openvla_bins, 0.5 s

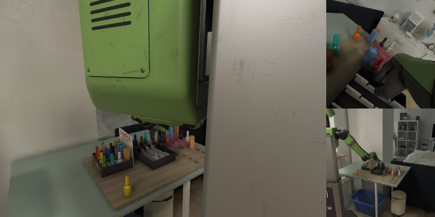R -34 197 980, 1 97 24, 72 -18 67, 17, tips 15 33 125, 24 60 125, 7 68 127, -10 40 66. Base. Camera 1310, 0 -98 -22

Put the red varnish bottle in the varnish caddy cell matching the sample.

128 118 126 128 128 128 35 128 128 128 128 128 128 128 123 126 128 128 128 128 128 128
